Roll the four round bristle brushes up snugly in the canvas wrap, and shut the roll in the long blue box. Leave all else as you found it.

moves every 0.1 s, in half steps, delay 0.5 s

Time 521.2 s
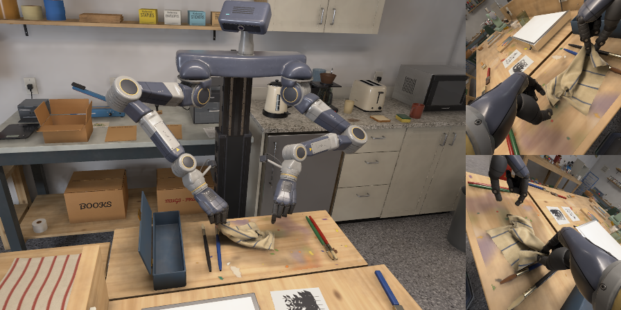C526 R498676480517598503574489434000t515542624i516556627m507545563r490542556l478542551e416576514 L544674491485599500523503597022t514479624i515427626m506457574r490460566l479461560e627625556

L471510513495552494500t500501500
L471512513496550493500t500501500e470448448
L469522510496542493500e463468452
L470532507495534496500e463496463
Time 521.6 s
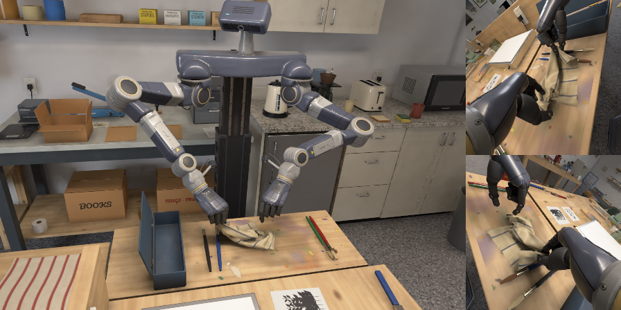C526 R498676480517598503574489434000t515542624i516556627m507545563r490542556l478542551e416576514 L537677494492600502564504576024t515480624i515426626m506457574r490460566l479461560e628610546

L474540507497520499500e470518477
L484542504
L493540504
L499532503
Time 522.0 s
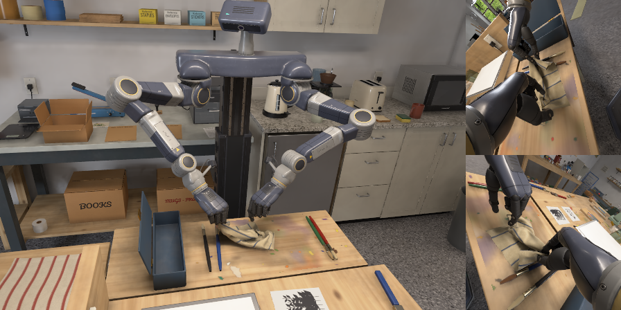C526 R498676480517598503574489434000t515542624i516556627m507545563r490542556l478542551e416576514 L530680496498600500588502548025t515481624i515425626m506457574r490460566l479461560e622600535

L499516503
hold
hold
hold
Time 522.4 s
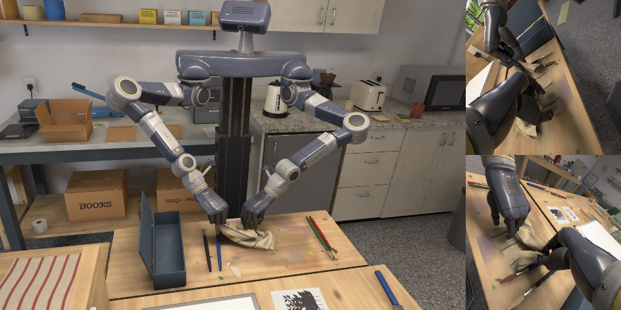C526 R498676480517598503574489434000t515542624i516556627m507545563r490542556l478542551e416576514 L526688496499600500592502540025t515481624i515425626m506457574r490460566l479461560e617603532

Lt500491500i500510499
Lt500488500i500513500
Lt500488500i500513500
L501506502t500488500i500505500
Lt501492498i501508498
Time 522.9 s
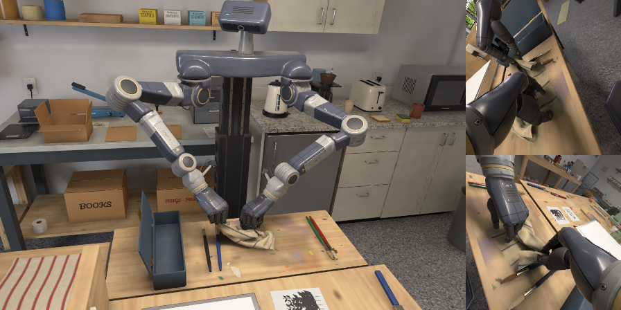C526 R498676480517598503574489434000t515542624i516556627m507545563r490542556l478542551e416576514 L526690496499600499591501540026t515482624i515425626m506457574r490460566l479461560e616606532

Lt503477493i504521492m500500497r500500497l500500498
Lt504466486i506531485l500500497
Lt503473488m500500497r500500497
Lt502480491i503517491m500500497r500500497l501499497
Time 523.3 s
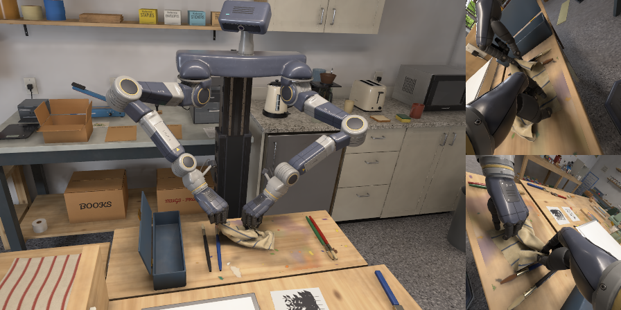C526 R498676480517598503574489434000t515542624i516556627m507545563r490542556l478542551e416576514 L526690496499600500591501540013t514475625i515438626m506457574r490460566l479461560e616606532

Lt502486495i502511495m500500497r500500497
Lt503490497i501508497m500500497l501499498
Lt503494499i501506499m500500497r500500497l500500498
Lt503497500i501504500m500500497l500500498
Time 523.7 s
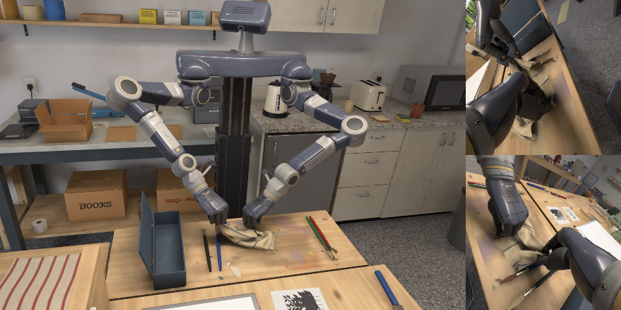C526 R498676480517598503574489434000t515542624i516556627m507545563r490542556l478542551e416576514 L526691496499600500592501540000t515459621i518453621m506457571r490460563l479461557e616607532

Lt502499500i500502500m500500497r500499497l500500498
L502500504t503495499i501505498m500500497l500499498
L502498504t503494499i501506498r500499498
Lm500499498r500499498
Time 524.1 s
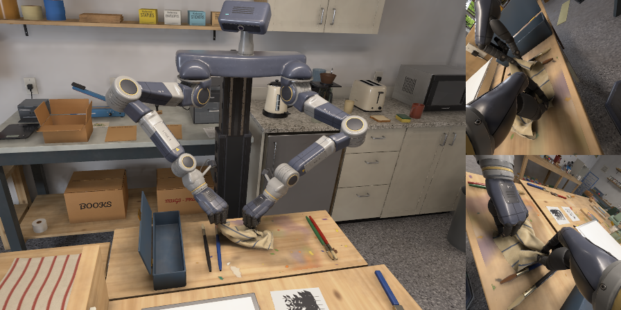C526 R498676480517598503574489434000t515542624i516556627m507545563r490542556l478542551e416576514 L526691496498600499591502540000t513460622i517451623m506456568r490460560l479460554e616607532

Ll500499499
Lt502493498i500507498r500499499
Lr500499499
Lt503492497i501507497
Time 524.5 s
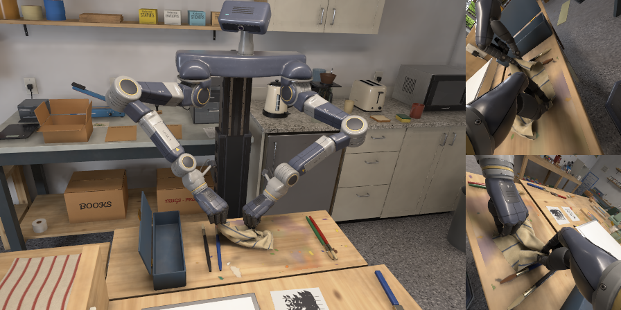C526 R498676480517598503574489434000t515542624i516556627m507545563r490542556l478542551e416576514 L526691496498600499591502540000t513461622i517451623m506456564r490459558l479459552e616607532

Li502508497
Lt503491497
hold
L505492502
L512478501i500507497
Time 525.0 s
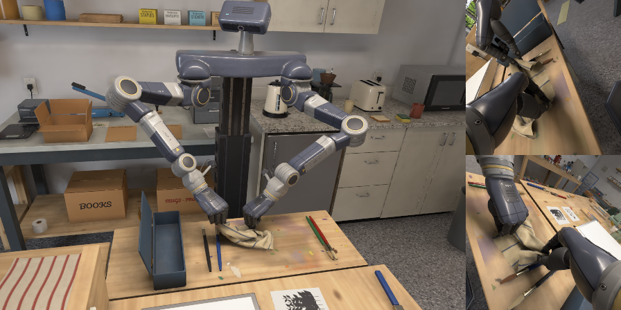C526 R498676480517598503574489434000t515542624i516556627m507545563r490542556l478542551e416576514 L526691496498600499591502540000t513461623i517451624m506455563r490458556l478458551e616606532

L516468501
L515466503e514472504
L513474502e511478503
L506488503
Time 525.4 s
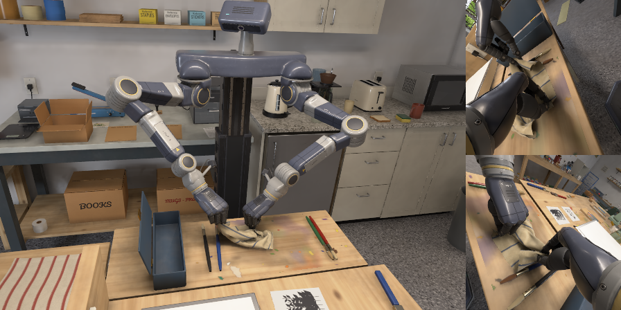C526 R498676480517598503574489434000t515542624i516556627m507545563r490542556l478542551e416576514 L527690496499600499591502540000t513461623i519452624m506455563r490457556l478458551e617606532

hold
hold
L533482507t502495499i500503499m500499498r499499499l500499499
L567464515500498500500t502499500i500499500m500499500r499499500l500499500
